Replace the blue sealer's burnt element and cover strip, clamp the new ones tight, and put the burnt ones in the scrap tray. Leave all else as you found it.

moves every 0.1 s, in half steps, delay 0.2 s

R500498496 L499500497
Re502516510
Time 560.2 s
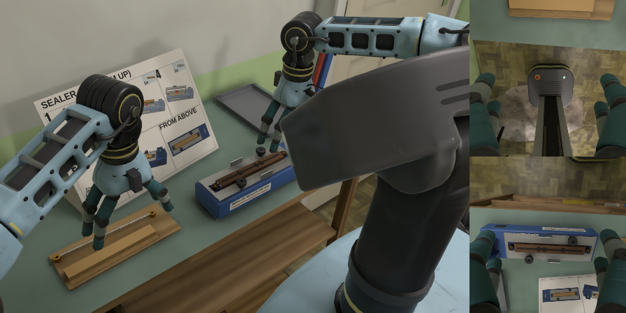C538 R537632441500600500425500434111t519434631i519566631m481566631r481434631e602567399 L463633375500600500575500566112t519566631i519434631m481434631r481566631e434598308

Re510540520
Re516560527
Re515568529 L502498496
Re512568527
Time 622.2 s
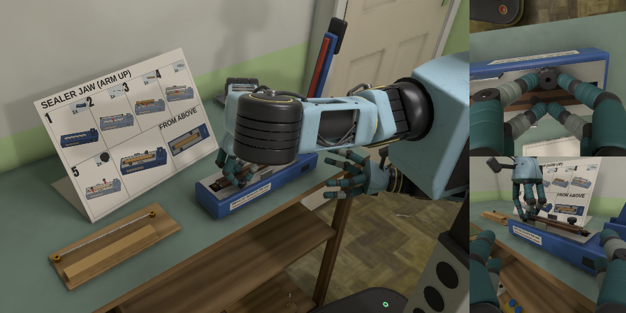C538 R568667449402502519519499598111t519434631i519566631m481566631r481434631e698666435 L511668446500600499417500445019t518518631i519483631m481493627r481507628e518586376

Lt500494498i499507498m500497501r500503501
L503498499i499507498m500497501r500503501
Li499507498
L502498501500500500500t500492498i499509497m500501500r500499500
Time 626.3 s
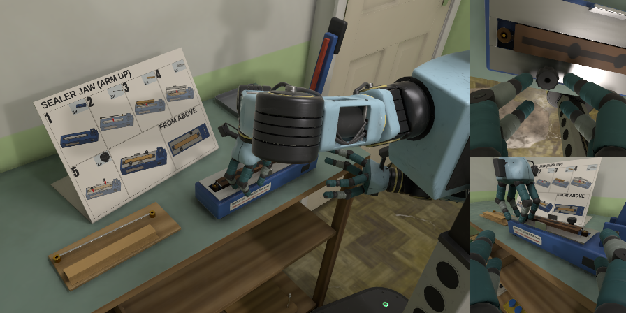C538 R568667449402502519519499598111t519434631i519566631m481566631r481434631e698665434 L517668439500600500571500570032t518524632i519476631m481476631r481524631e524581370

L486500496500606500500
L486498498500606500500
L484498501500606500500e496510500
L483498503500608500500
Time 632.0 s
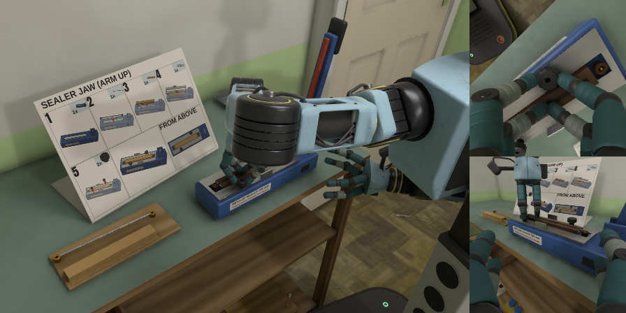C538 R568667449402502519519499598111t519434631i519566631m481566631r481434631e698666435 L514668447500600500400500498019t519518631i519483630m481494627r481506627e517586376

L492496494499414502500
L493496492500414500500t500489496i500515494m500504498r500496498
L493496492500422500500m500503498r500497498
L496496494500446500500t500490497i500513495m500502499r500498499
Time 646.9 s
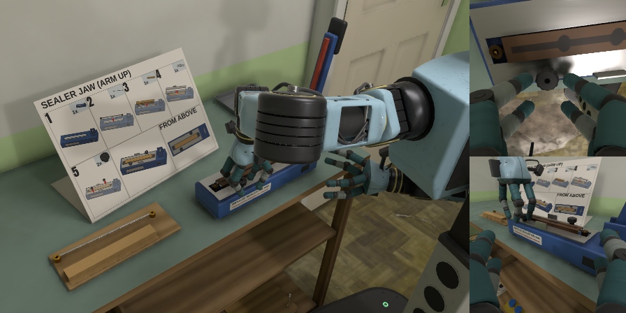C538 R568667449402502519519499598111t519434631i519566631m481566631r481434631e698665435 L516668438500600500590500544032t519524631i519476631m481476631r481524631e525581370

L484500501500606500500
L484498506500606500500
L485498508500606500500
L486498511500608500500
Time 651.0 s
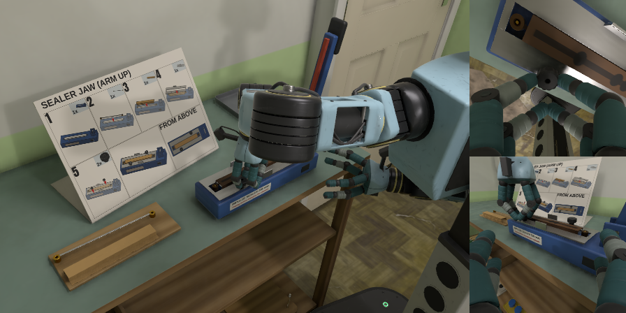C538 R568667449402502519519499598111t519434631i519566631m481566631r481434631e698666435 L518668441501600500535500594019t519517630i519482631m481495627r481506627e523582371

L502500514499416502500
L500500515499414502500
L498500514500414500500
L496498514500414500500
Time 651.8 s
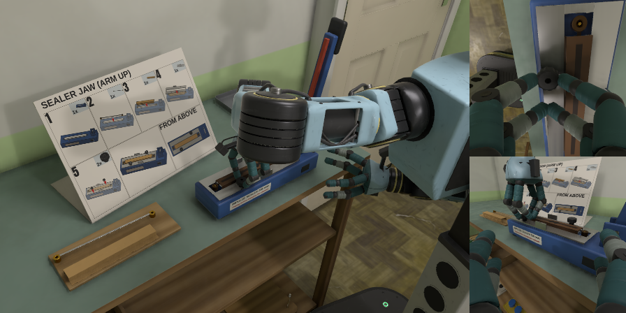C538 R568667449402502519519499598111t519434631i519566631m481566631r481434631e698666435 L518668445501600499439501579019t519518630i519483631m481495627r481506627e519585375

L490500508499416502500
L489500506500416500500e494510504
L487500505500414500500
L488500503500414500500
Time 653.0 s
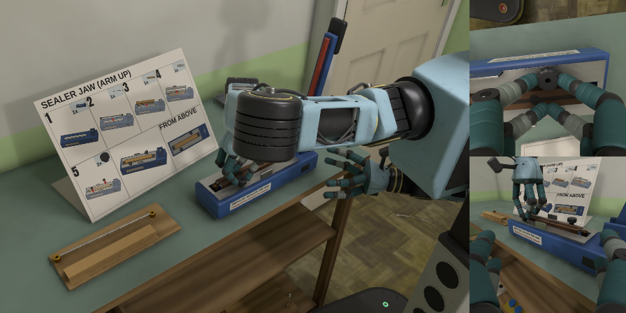C538 R568667449402502519519499598111t519434631i519566631m481566631r481434631e698665434 L511668446500600499418500443019t519518630i519483631m481495627r481506627e518585376

L499498497i499525488
Li499525488
Li498525488
Li498525488
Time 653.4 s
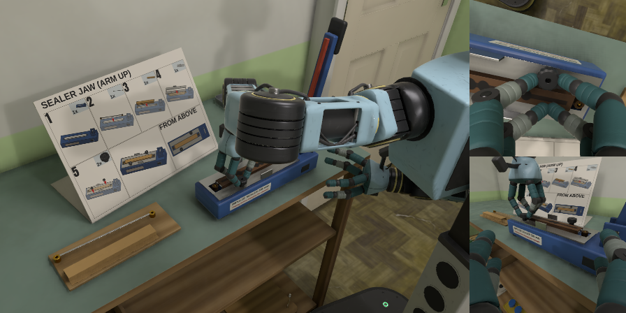C538 R568667449402502519519499598111t519434631i519566631m481566631r481434631e698666435 L510668445500600500437500422019t519518630i519483631m481495627r481506627e519585375

Li498525488
Li498525488
Li498525488
Li498525488
Li498525488
Li498525488
L502490501i498525488
L502476501i498525488
L501464503i498526488
L497460505i498526488
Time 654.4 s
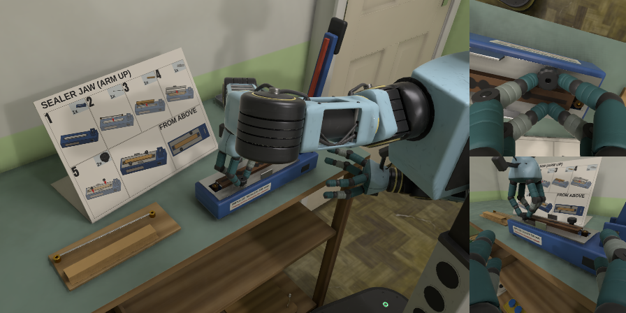C538 R568667449402502519519499598111t519434631i519566631m481566631r481434631e698666435 L510667445500600500437500422019t519518630i519483631m481495627r481506627e519585375

L492468512500504500500i498526487
L483480517500508500500i498524488
L474492523500512500500i498524488
L464498530500514500500i498524488
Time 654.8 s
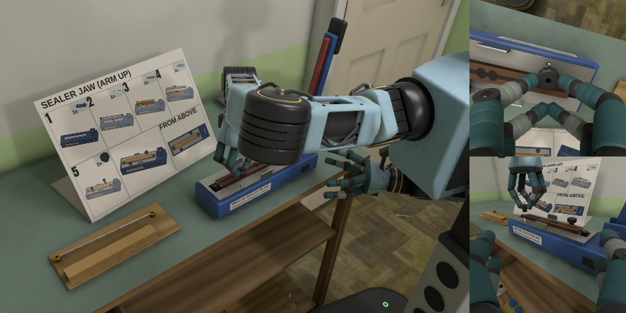C538 R568667449402502519519499598111t519434631i519566631m481566631r481434631e698666435 L509661446500600500437500423018t519518630i519484631m481495627r481506627e520584374

L457500535500516500500i498524488
L451500539500516500500i498524488
L448502540501516503500i498524488
L447502539501516503500i498524488
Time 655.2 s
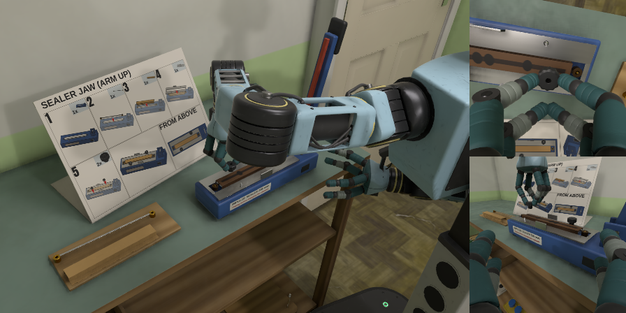C538 R568667449402502519519499598111t519434631i519566631m481566631r481434631e698666435 L503661452501600499430500428018t519518630i519484631m481495627r481506627e516588378

L447504537501516503500i498524488
L451506535502516501500i498524488
L456512533502512501500i498524488
L461522532i498524488
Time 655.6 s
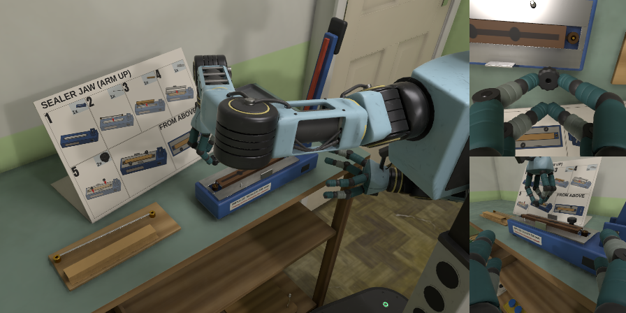C538 R568667449402502519519499598111t519434631i519566631m481566631r481434631e698666435 L493661458500600500424500435018t519518630i519484631m481495627r481506627e511594384

L468536527i498524488
L474546523i498524488
L483550517i498524488
L491550509i498524488
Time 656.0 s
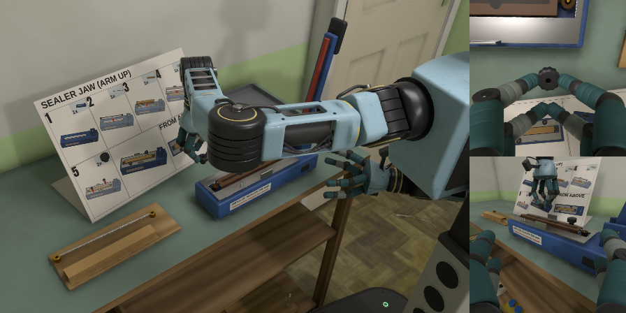C538 R568667449402502519519499598111t519434631i519566631m481566631r481434631e698666435 L486666463501600500421501438018t519518630i519484631m481495627r481506627e508600390

L498548504i498524488
L503548499i498524488
L503546499i498524488
L503544499499500502500i498524488
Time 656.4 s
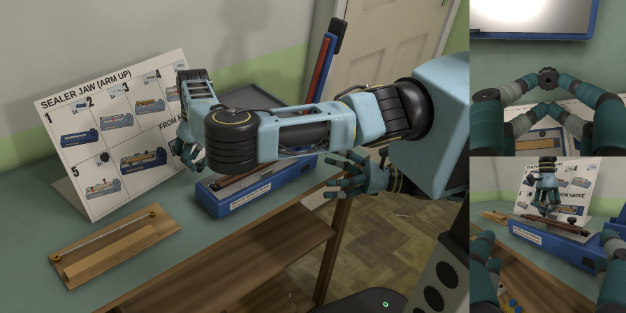C538 R568667449402502519519499598111t519434631i519566631m481566631r481434631e698666435 L484675465501600500421501438018t519518630i519484631m481495627r481506627e506605393

L503532499i498524488
Li498524488
Li497524488
L503500499i497524488
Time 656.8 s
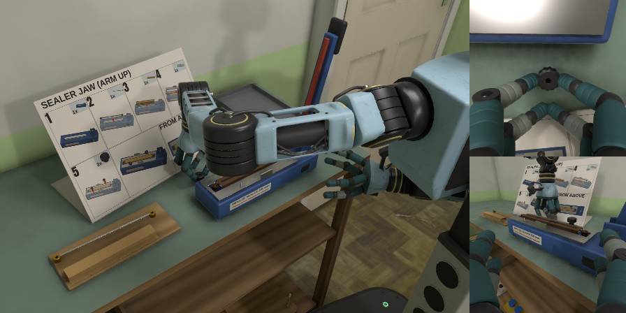C538 R568667449402502519519499598111t519434631i519566631m481566631r481434631e698666435 L484682465500600500421500438018t519518630i519484631m481495627r481506627e506607394

Li497524488
Li497524488
Li497524488
L502500501i497524488
Li497524488
L502502501i497524488
Li497524488
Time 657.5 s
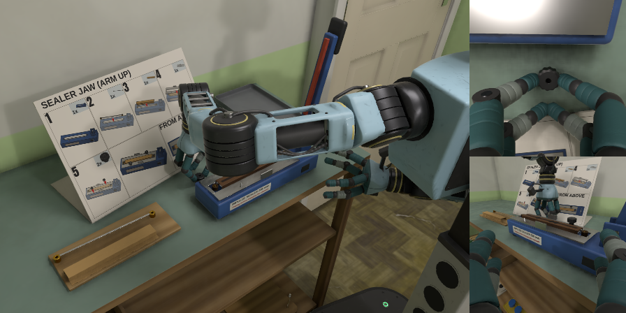C538 R568667449402502519519499598111t519434631i519566631m481566631r481434631e698666435 L484682465500600500421500438018t519518630i519484631m481495627r481506627e506607395

L503502499i497524488
L503502499i497524488
L503504499i497524488
Li497524488
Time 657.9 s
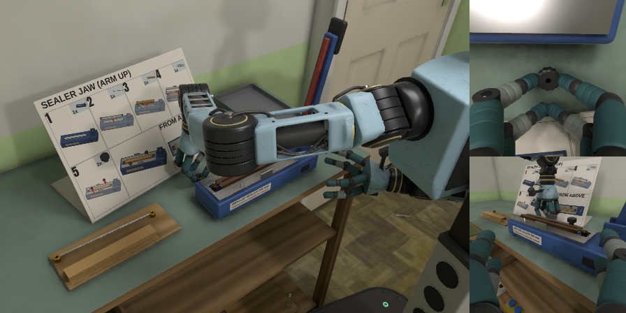C538 R568667449402502519519499598111t519434631i519566631m481566631r481434631e698666435 L485683465500600500421500438018t519518630i519484631m481495627r481506627e506607395

L503502499i497524488
L503502499i497524488
L503502499i497524488
L503502499i497524488
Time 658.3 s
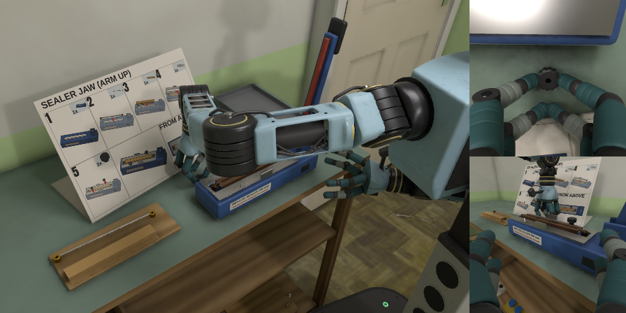C538 R568667449402502519519499598111t519434631i519566631m481566631r481434631e698666435 L485684465500600500421500438018t519518630i519484631m481495627r481506627e506607395

L502502501i497524488
L502502501i497525488
L500504500i497525488
Li497524488
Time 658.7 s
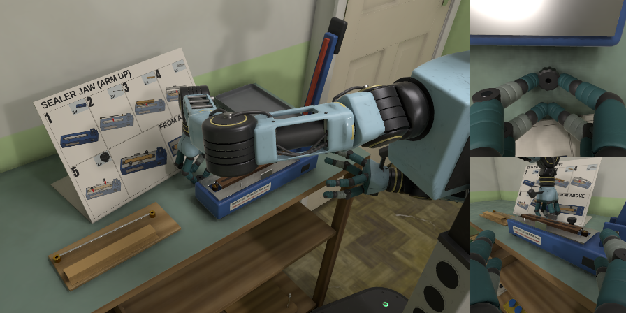C538 R568667449402502519519499598111t519434631i519566631m481566631r481434631e698666435 L485684465500600500421500438018t519518630i519484631m481495627r481506627e506608395

L503498499i497524488
Li497524488
Li497524488
Li497524488
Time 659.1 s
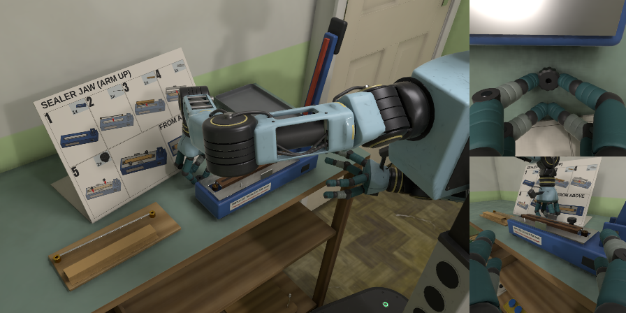C538 R568667449402502519519499598111t519434631i519566631m481566631r481434631e698666435 L485684465500600500421500438018t519518630i519484631m481495627r481506627e506608395

Li497524488
Li497524488
Lt500488496i497521490m500510495r500490495
Lt500495499i499509497m500504498r500496498
Lt500501500i500499500m500499500r500501500
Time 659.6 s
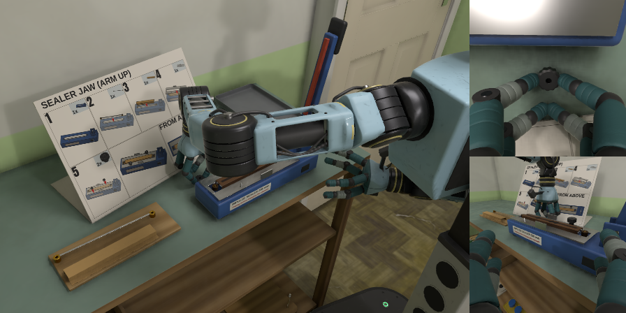C538 R568667449402502519519499598111t519434631i519566631m481566631r481434631e698666435 L485684465500600500421500438018t519518630i519484631m481495627r481506627e506608395

Lt500503500i500497500m500497500r500503500
Lt500504500i500495500m500496500r500504500
Lt500506500i500494500m500489502r500511502
Lm500487503r500513503
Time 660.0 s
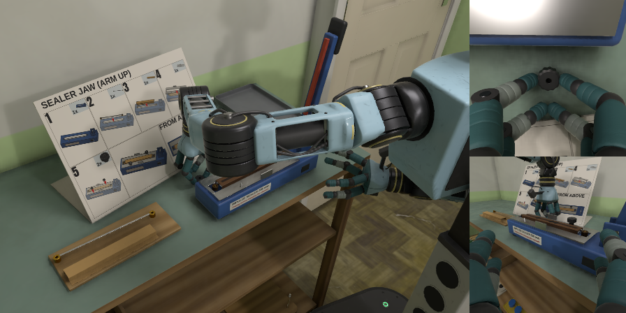C538 R568667449402502519519499598111t519434631i519566631m481566631r481434631e698666435 L485684465500600500421500438023t519520631i519481631m481492627r481508627e506608395

Lt500501500m500488503r500512503
Lm500492502r500508502
L502488501m500495501
L502474501m500497501r500503501
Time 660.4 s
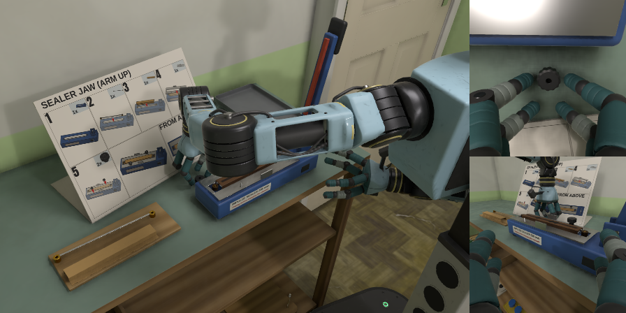C538 R568667449402502519519499598111t519434631i519566631m481566631r481434631e698666435 L485684465500600500421500438033t519525631i519476631m481481630r481519630e506608395

L502464501
L501460498
L501460498
L501460498
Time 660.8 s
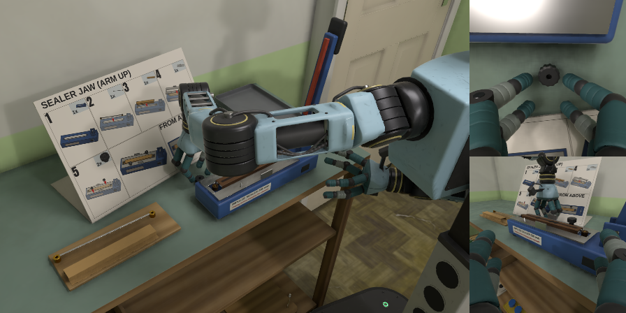C538 R568667449402502519519499598111t519434631i519566631m481566631r481434631e698666435 L485681465500600500421500438032t519524631i519476631m481477631r481523631e506607395

L503472499
L503484499
hold
hold
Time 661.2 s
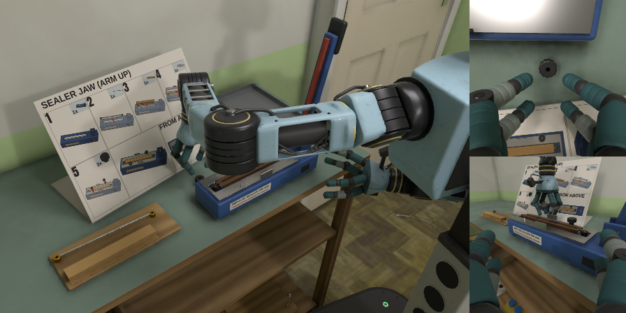C538 R568667449402502519519499598111t519434631i519566631m481566631r481434631e698666435 L484675465500600500421500438032t519524631i519476631m481476631r481524631e506605393

hold
L509472500500514500500
L518448499500530500500
L525436498500542500500
L530442496500548500500
